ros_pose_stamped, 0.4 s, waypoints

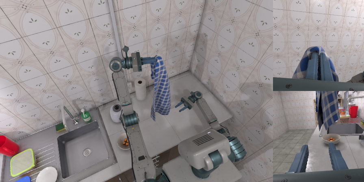R 532 -255 1100, -14 99 -5, 99 14 0, 38. L 584 -47 1667, -33 -94 0, -94 33 0, 3. Camera -10 277 2236, 60 -20 -77, -41 -91 -8
right_pose: {position: {x: 0.5324, y: -0.2547, z: 1.1000}, orientation: {x: -0.475, y: -0.547, z: -0.450, w: 0.522}}
right_gripper: {position: 0.0382}
left_pose: {position: {x: 0.5835, y: -0.0471, z: 1.6675}, orientation: {x: 0.410, y: -0.576, z: 0.409, w: 0.577}}
left_gripper: {position: 0.0029}

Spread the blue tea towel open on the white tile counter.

right_pose: {position: {x: 0.5269, y: -0.2557, z: 1.1090}, orientation: {x: -0.464, y: -0.551, z: -0.446, w: 0.531}}
right_gripper: {position: 0.0412}
left_pose: {position: {x: 0.5743, y: -0.0536, z: 1.6672}, orientation: {x: 0.383, y: -0.595, z: 0.380, w: 0.596}}
left_gripper: {position: 0.0000}
